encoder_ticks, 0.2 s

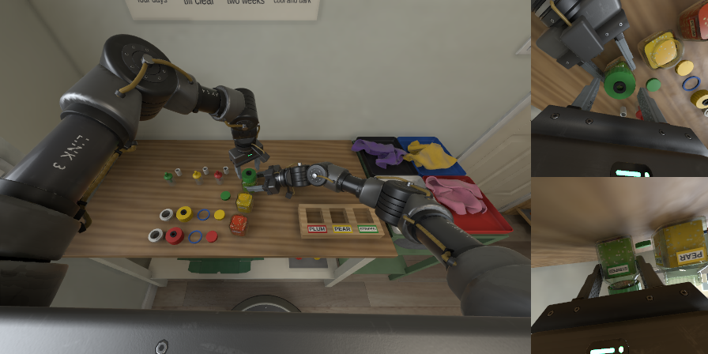R joints 54 16 -82 65 -24 15 46, 596 63 47, 17 88 -44, -98 19 0, 58. L joints 101 -3 -136 71 -47 24 -156, 599 75 115, 0 0 -100, -58 82 0, 67. Torso joints 790. Base. Camera 126 2 679, 62 1 -79, 2 -100 0
2668,2225,1115,2787,1780,2215,2572,58,3197,2015,500,2861,1508,2319,278,67,790,0,0,2048

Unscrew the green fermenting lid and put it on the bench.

2667,2226,1115,2788,1780,2215,2572,45,3174,2008,492,2846,1515,2309,276,67,790,0,0,2048
